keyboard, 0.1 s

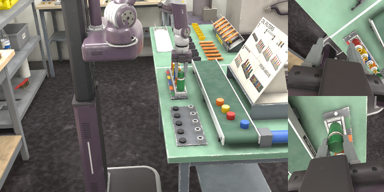R 159 705 1523, -1 100 0, -100 -1 2, 33. L 128 572 1936, 1 100 1, 67 0 -74, 57. Base. Camera 1683, -2 47 88, 100 4 0

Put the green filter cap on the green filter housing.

R> e11 x33
